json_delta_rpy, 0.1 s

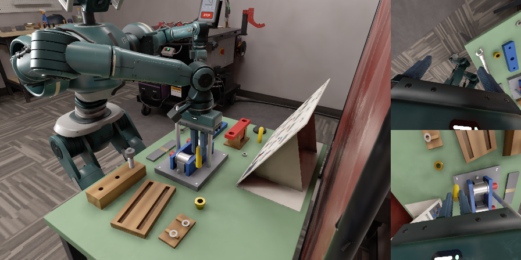R 531 -84 143, 1 0 -100, -100 0 -1, 16. L 210 430 181, 0 0 -100, 71 -71 0, 110. Base. Camera 827 -572 522, -47 74 -49, 84 54 1

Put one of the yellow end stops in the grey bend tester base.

{"right": {"position": {"x": -12.7, "y": -0.2, "z": 0.1}, "grip": 0.00}}
